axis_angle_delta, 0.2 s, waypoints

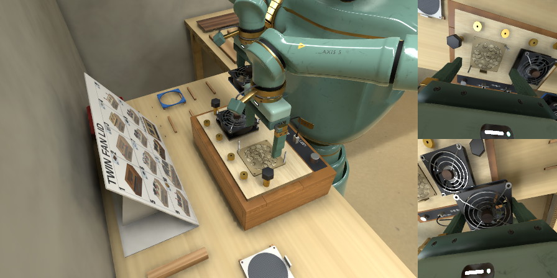R 318 -120 205, 0 0 -100, -33 -95 0, 91. L 457 46 189, 0 0 -100, -33 -95 0, 107. Base. Camera 843 323 660, -44 -55 -71, -74 67 -6

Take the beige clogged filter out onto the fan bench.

right position: 0.0 0.0 0.0; rotation: -0.72 -0.64 -0.28 0.3; gripper: 8.1
left position: 0.2 0.1 -3.3; rotation: -0.70 0.55 -0.46 0.2
base: 0.0 0.0 -0.1
